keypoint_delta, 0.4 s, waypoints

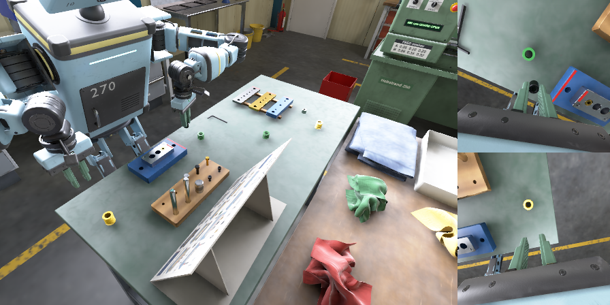R -378 509 440, 0 100 0, -58 0 -82, 22. L -149 575 820, 0 100 1, -35 1 -94, 19. Base. Camera 660, 3 67 74, 100 -4 0

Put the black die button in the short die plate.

R500500500500500500500500500 L437492395507501515494501480 B500500500
